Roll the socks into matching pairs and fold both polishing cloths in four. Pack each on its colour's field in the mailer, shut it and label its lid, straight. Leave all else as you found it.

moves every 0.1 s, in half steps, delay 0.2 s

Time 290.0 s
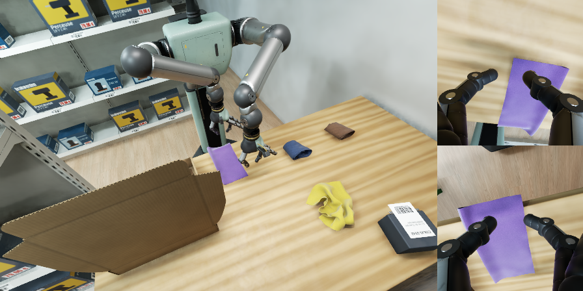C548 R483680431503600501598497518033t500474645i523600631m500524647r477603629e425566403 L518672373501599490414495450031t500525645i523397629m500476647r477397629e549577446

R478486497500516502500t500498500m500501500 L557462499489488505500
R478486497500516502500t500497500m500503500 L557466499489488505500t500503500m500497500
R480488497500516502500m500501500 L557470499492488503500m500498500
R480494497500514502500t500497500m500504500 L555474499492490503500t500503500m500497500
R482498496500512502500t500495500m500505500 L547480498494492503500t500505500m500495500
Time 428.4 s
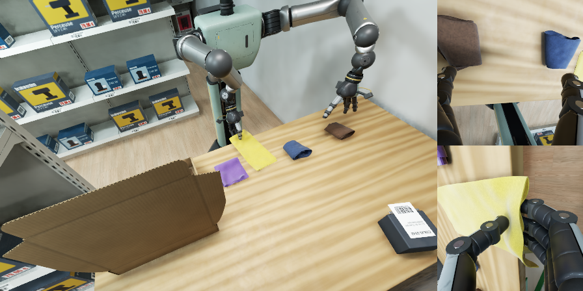C548 R505698435520582447470557577002t500491643i523510646m500511646r477510646e489586423 L618662427479595479415471455126t500575645i523398629m500426647r477398629e638578516

Rr500498500
Ri500499500
Rt500505498
hold
Ri500499500m500494499
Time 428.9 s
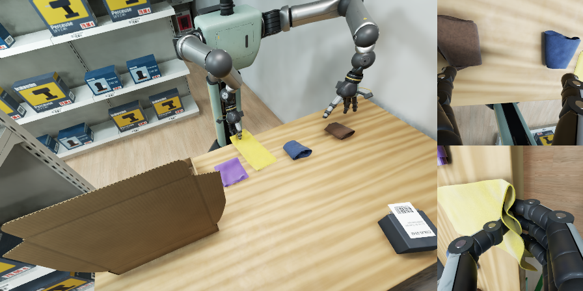C548 R505698435520582447470557577000t500494643i523506645m500512646r477507645e489586423 L618662427479595479415471455126t500575645i523398629m500426647r477398629e638578516

Rt500506498
hold
Ri500499500m500494498r500498500
Rt500507497i500498500r500498499
R498496502502500500500m500493498
R498486502506500503500r500498499
R498476502510500503500
R500470502512500504500
R499466504513500506500
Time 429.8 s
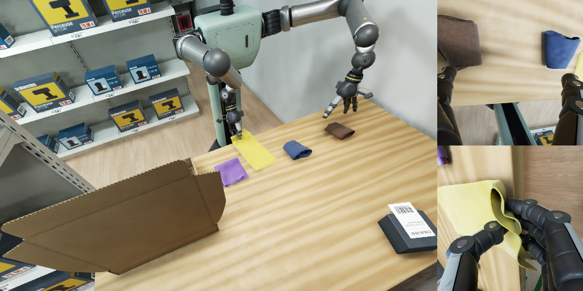C548 R505696435519584449469554578000t500494643i523503645m500512647r477505645e484582420 L618662427479595479415471455126t500575645i523398629m500426647r477398629e638578516

R499462506515500506500
R501462508515500506500
R503462510517500506500
R504464513517500506500
R504464515517500506500e455464502
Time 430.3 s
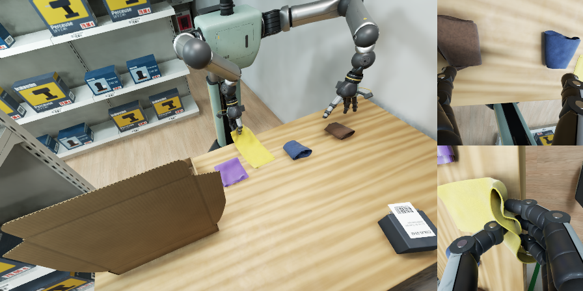C548 R505688436515590460467543584000t500494643i523503645m500512647r477505645e471572418 L618662427479595479415471455126t500575645i523398629m500426647r477398629e638578516

R504464515517500506500e459464505
R504462515517500506500
R502466514517500506500
R502468514515500506500
R502472514513500506500m500492497
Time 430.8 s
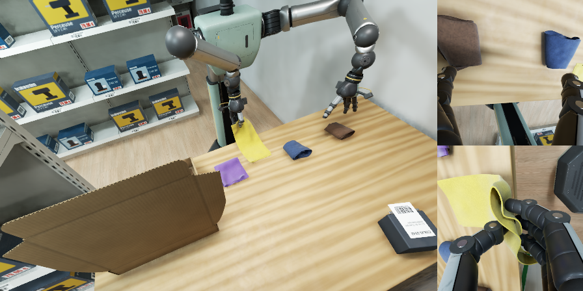C548 R507678440509596475465527590000t500494643i523503645m500512647r477505645e459562419 L618662427479595479415471455126t500575645i523398629m500426647r477398629e638579516

R502476512514502504500
R501482510510500503500
hold
R497496504502500500500
hold
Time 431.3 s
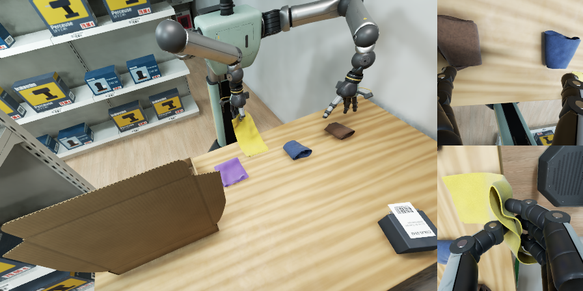C548 R508671444505599487464514592000t500494643i523503645m500512647r477505645e454558420 L618662427479595479415471455126t500575645i523398629m500426647r477398629e638579516

R498500500
hold
hold
hold
R497490504
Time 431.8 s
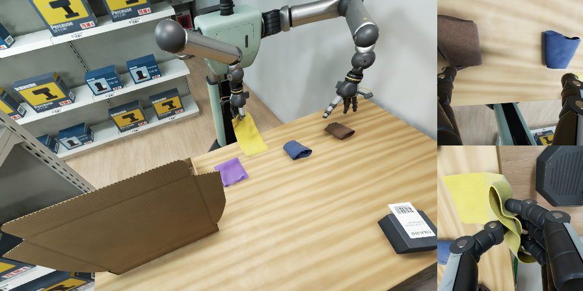C548 R508671444504599488464513593000t500494643i523503645m500512647r477505645e453558420 L618662427479595479415471455126t500575645i523398629m500426647r477398629e638579516

R499482506502500500500
R499478506
R499476506504500503500
R499478506
R502482502504500501500
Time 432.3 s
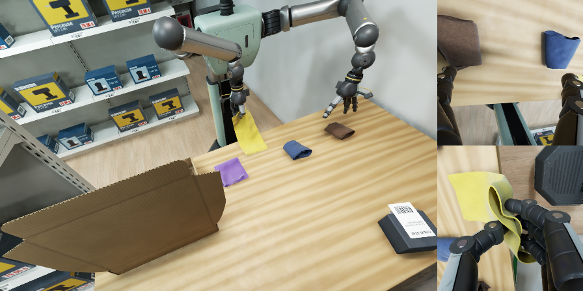C548 R508667445504599490464511593000t500494643i523503645m500512647r477505645e452555421 L618662427479595479415471455126t500575645i523398629m500426647r477398629e638579516

R505492495506500501500
R506506487506500503500
R507514481508500503500e503512494
R509516477510500503500
R511518475510500503500
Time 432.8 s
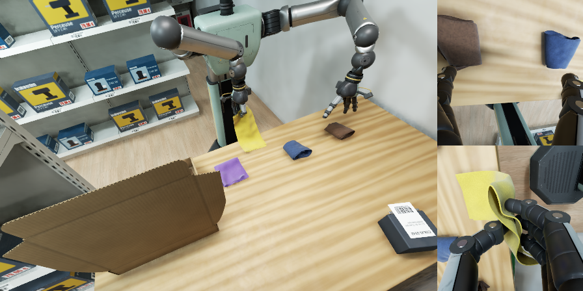C548 R509666443502600494464506593000t500494643i523503645m500512647r477505645e450555421 L618662427479595479415471455126t500575645i523398629m500426647r477398629e638579516

R509520475510500503500
R509520475510500503500
R509522475510500503500
R507520477508500503500
R507518479506500503500
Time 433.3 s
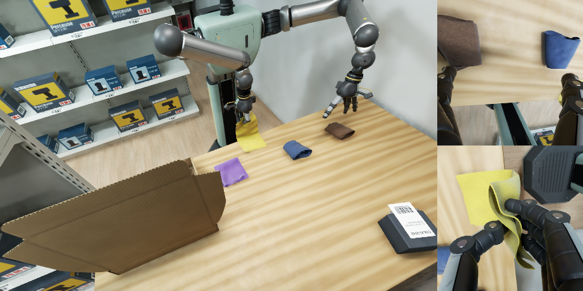C548 R513672436498600504464496593000t500494643i523503645m500512647r477505645e451560419 L618662427479595479415471455126t500575645i523398629m500426647r477398629e638578516

R505516480506500503500
R502514484506500501500
R501508492
hold
hold
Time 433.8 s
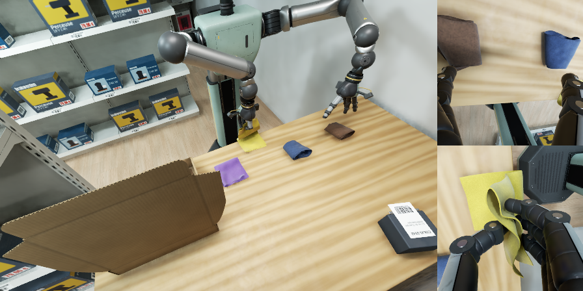C548 R515677431496599510464489593000t500494643i523503645m500512647r477505645e454565417 L618662427479595479415471455126t500575645i523398629m500426647r477398629e638578516

hold
hold
hold
hold
hold
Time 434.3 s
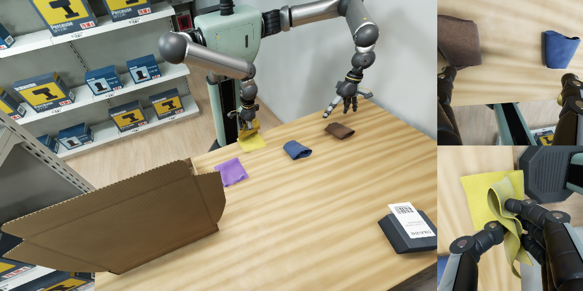C548 R515677431496599510464489593000t500494643i523503645m500512647r477505645e454565417 L618662427479595479415471455126t500575645i523398629m500426647r477398629e638578516

hold
R501506496504500503500
R503512490506500503500
R506518487506500503500
R506520485508500503500
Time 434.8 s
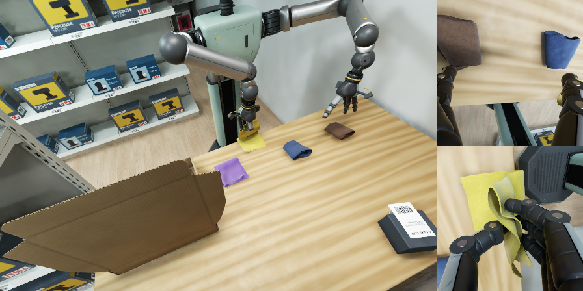C548 R515678429495599512464487592000t500494643i523503645m500512647r477505645e455566416 L618662427479595479415471455126t500575645i523398629m500426647r477398629e638578516

R506522485508500503500
R508524487508500501500
R508526487508500501500
R506528487508500503500
R506528487508500503500
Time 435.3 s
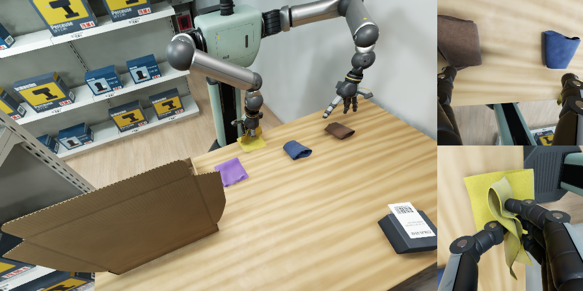C548 R518685425492598520465479591000t500494643i523503645m500512647r477505645e460572415 L618662427479595479415471455126t500575645i523398629m500426647r477398629e638578516

R506528489508500503500
R505526491508500503500
R503526492506500503500e526520501
R503524494506500501500e526518503
R502520498504500501500
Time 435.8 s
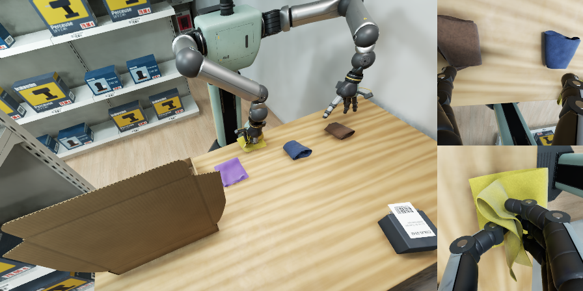C548 R520692422489596527465471589000t500494643i523503645m500512647r477505645e466579415 L618662427479595479415471455126t500575645i523398629m500426647r477398629e638578516

R500512500502502500500
hold
R498500502500500500500
R498498502
hold
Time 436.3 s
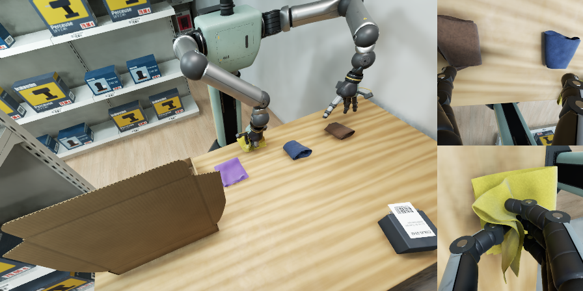C548 R520695422489595529466469589000t500494643i523503645m500512647r477505645e468581415 L618662427479595479415471455126t500575645i523398629m500426647r477398629e638579516

hold
R498500500498500498500
R498500498494500497500t500504498i500501500m500494498r500500501
R498500498492500497500t500497500i500506501m500498499r500504501
R498500500490500497500t500494502i500507502r500505502
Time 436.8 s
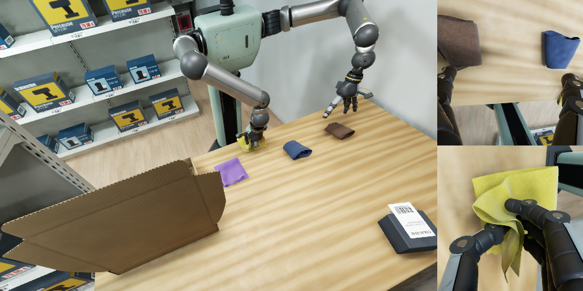C548 R520696421489595528466470589000t500494643i523503645m500512647r477505645e468581415 L618662427479595479415471455126t500575645i523398629m500426647r477398629e638579516

R498500498490500497500t500490502i500509502m500502500r500508502
R501500496491500495500t500493502i500504501m500500499r500503501
R501500494491500495500t500493500i500505500m500504500r500505500
R499498494490500497500t500498500i500502500m500501500r500501500
R499498494488500496500t500496500i500505500m500504500r500504500
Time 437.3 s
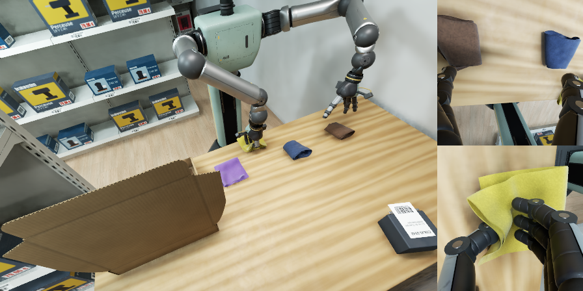C548 R521696420493598519465479591009t500486645i523512647m500512646r477512647e466580415 L618662427479595479415471455126t500575645i523398629m500426647r477398629e638579516

R501500492488500496500t500499500i500502500m500502500r500502500
R501500492490500497500t500496500i500505500m500505500r500505500
R503498490493500495500t500499500i500501500m500502500r500502500
R504498486493500495500t500496500i500504500m500504500r500505500
R502498486490500497500t500498500i500501500m500501500r500501500e496508497
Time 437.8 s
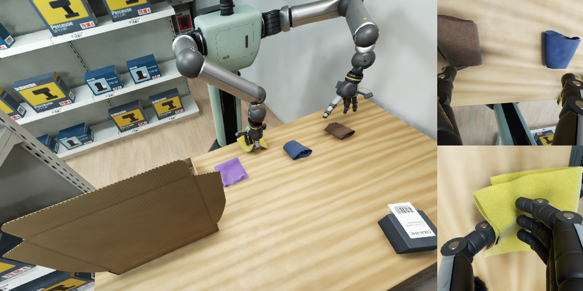C548 R522696417496599510464489593017t500482645i523517646m500517646r477517647e465578415 L618662427479595479415471455126t500575645i523398629m500426647r477398629e638579516

R502500488490500497500t500495500i500505500m500504500r500504500
R503500490492500497500t500498500i500502500m500501500r500501500
R503498490492500497500t500496500i500505500m500504500r500504500
R501496492492500497500t500499500i500501500m500501500r500501500
R499486496494500497500t500496500i500504500m500505500r500505500
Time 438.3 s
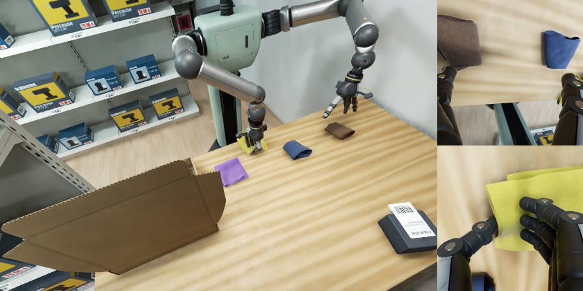C548 R524696413499600502464497593024t500478645i523520647m500520646r477520647e464579414 L618662427479595479415471455126t500575645i523398629m500426647r477398629e638579516

R496476499494500497500t500499500i500501500m500501500r500501500
R496470501492500497500t500495500i500504500m500504500r500505500
R498470502492500497500t500499500i500501500m500501500r500501500
R497472504492500497500t500495500i500504500m500504500r500504500
R495472509492500497500t500499500i500501500m500501500r500501500
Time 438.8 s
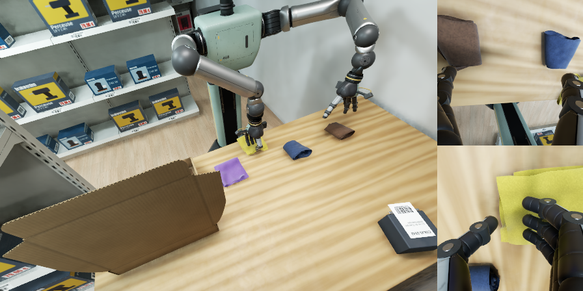C548 R524691413501600497464504593031t500475645i523524647m500523647r477524647e462576415 L618662427479595479415471455126t500575645i523398629m500426647r477398629e638579516

R492472517492500497500t500496500i500504500m500504500r500504500
R491474523490500497500t500499500i500501500m500501500r500501500
R490476531490500497500t500496500i500504500m500504500r500504500
R487478537492500497500t500499500i500501500m500501500r500501500
R487480539492500497500t500496500i500504500m500504500r500504500
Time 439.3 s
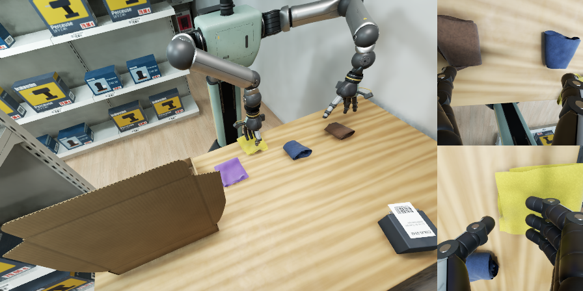C548 R522684417504599488464513593038t500471645i523527647m500527647r477527647e459569416 L618662427479595479415471455126t500575645i523398629m500426647r477398629e638579516

R487484541492500497500t500499500i500501500m500501500r500501500e503482506
R487488539494500497500t500496500i500504500m500504500r500504500e507484507
R488490533496500497500t500493500i500506500m500507500r500506500
R491494521t500490500i500510500m500510500r500510500
Rt500490500i500509500m500509500r500509500
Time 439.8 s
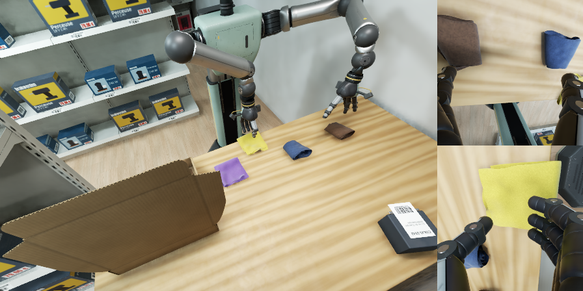C548 R519680427507598482465520592047t500467645i523532647m500532647r477532647e459565418 L618662427479595479415471455126t500575645i523398629m500426647r477398629e638579516

R498500502500500500500t500493500
hold
hold
Li500504503r500504503
Li500513510r500513510
Li500522514r500522514
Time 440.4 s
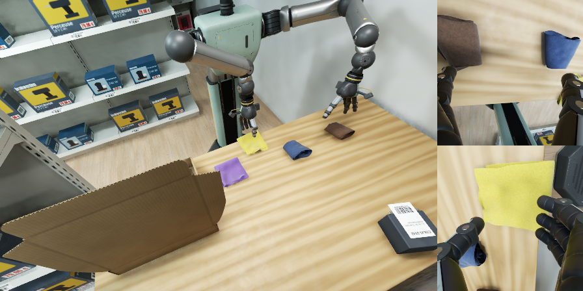C548 R519680428507598481465520592064t500458645i523540647m500540647r477540647e459565418 L618662427479595479415471455126t500575645i523398630m500426647r477398630e638579516

Li500524514r500524514
Li500518509r500518509
hold
hold
hold
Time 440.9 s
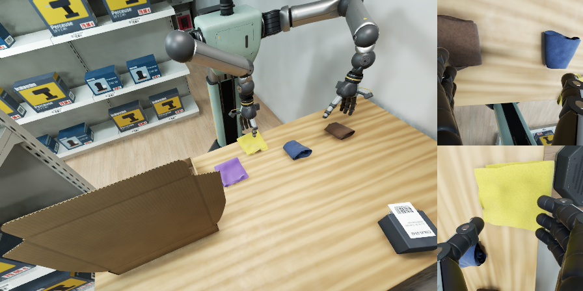C548 R519680428507598482465520592065t500458645i523540647m500540647r477540647e459565418 L618662427479595479415471455126t500575645i523424646m500426647r477424646e638579516

R495502509496500499500 L501500504500500498500
R492504517494500497500t500501500 L505504507503498496500i500501501r500501501
R491506521492500497500r500499500 L507506507m500501500
R491508521490500497500t500500499r500500499 L507504507503498496500t500499500i500501500r500501500
R491512523490500497500t500501500i500499500m500499500r500499500 L509506509503498496500t500497501i500502501m500502501r500502501
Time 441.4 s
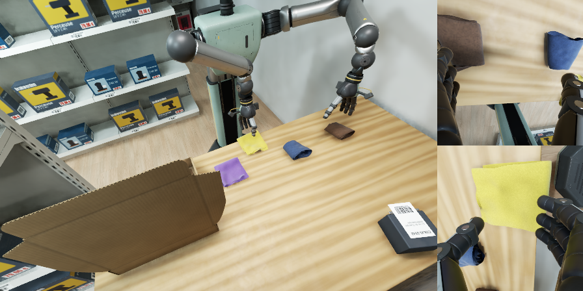C548 R518680430508597479465523591065t500458645i523540647m500540647r477540647e461565418 L619663428480596479415473454126t500575645i523426647m500426647r477426647e638579516

R491514523490500497500i500499500 L509506507505496495500t500499500i500501500m500501500r500501500
R491516523490500497500 L509508507505496495500t500498500
R491518521489500494500t500501500i500499500m500499500r500499500 L507510505503498494500t500495502i500502501m500503501r500502501
R489520521489500494500t500504500i500498500m500498500r500498500 L509512507503496494500t500501500i500499500m500499500r500499500e495494489
R491520521489500494500t500501500r500499500 L511510508505496495500t500498500i500501500m500501500r500501500e495492489
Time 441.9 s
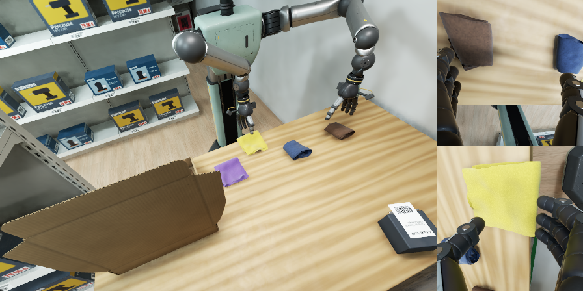C548 R517685436512594469466533588063t500459645i523540647m500540647r477539647e470568419 L623666429485597482416478451126t500572646i523428647m500428647r477428647e638579515

R492520517488500496500t500503500r500498500 L509510505505498495500t500502498i500499499m500499499r500499499
R492522513488500496500t500501500i500498500m500498500 L509512507505496495500t500501500
R492526511489500494500t500503500i500499500m500499500 L509512507503496494500t500497501i500502500m500502500r500502500
R494530511489500494500t500506499i500497499m500497499r500497499 L509512507503496492500t500499500i500502500m500502500r500502500
R495532507486500496500t500502500i500497500m500497500r500497500 L507514507505496493500t500498500i500501500m500501500r500501500
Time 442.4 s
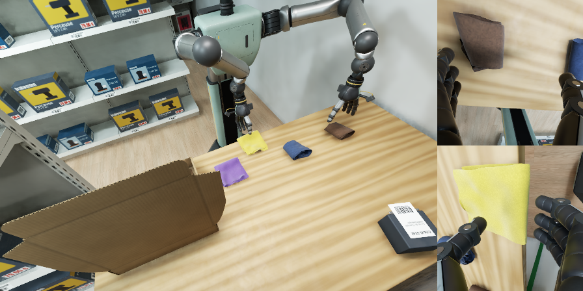C548 R515690440515590460468543584059t500461645i523538647m500538647r477538647e481573421 L626669431490598486416484447126t500573646i523428647m500428647r477428647e637578513

R495534507488500496500t500503500m500498500r500498500e557540526 L507514505505496495500t500496501i500502501m500502501r500502501
R493532507489500494500t500501500i500499500 L509514505505496495500t500500499i500501500m500501500r500501500
R495526505489500494500t500502500i500497500m500497500r500497500 L507514505505496493500t500499500
R498516502490500497500t500503500i500498500m500498500r500498500 L505516507505496493500t500503498i500499499m500499499r500499499
R498506498494500497500t500501500i500499500m500499500r500499500 L503516506503496494500t500502499
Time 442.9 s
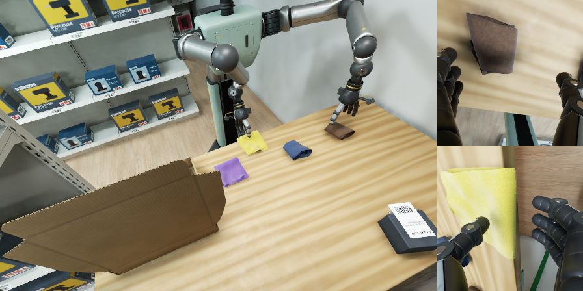C548 R514699441519585450470553579052t500465645i523535647m500535646r477535647e495584427 L629674432496599489418491444120t500569646i523431647m500431647r477431647e637579511

R501502490t500502500i500499500m500499500r500499500 L503516504503496494500t500498500i500501500m500501500r500501500
R505502480t500499500i500499500m500498500r500499500 L503516504505498495500t500500499i500501500m500501500r500501500
R505500474t500499500 L504516503505498495500t500498500
R507498475t500502500i500498500r500498500 L504516503503498496500t500495501i500503501m500503501r500503501
Rt500501500i500499500r500499500 L503516504502498498500t500501500i500499500m500499500r500499500
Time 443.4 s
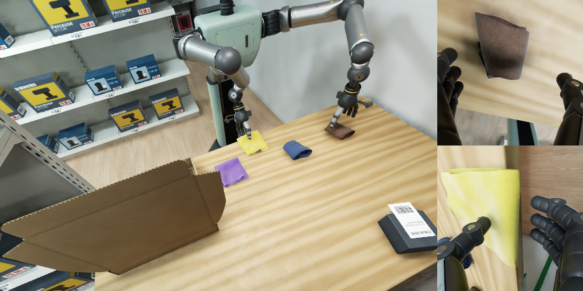C548 R516701437520583447471556577049t500466645i523533647m500532647r477533647e496587427 L631679433502600494419498441120t500569645i523431647m500432647r477431647e635580507

R500496500t500504500i500498500m500498500r500498500 L505516505503498496500t500497501i500502500m500502500r500502500
R497494506t500501500m500499500 L504516503503498496500t500493502i500504501m500504501r500504501
R495494507t500504500i500495500m500495500r500495500 L502518500503498496500t500489502i500506501m500506501r500506501
R495494509t500505500i500495500m500495500r500495500 L502518500503498496500t500503498i500499499m500499499r500499499
R495494509t500507500i500494500m500494500r500494500 L502516500502498498500t500506498i500498499r500498499
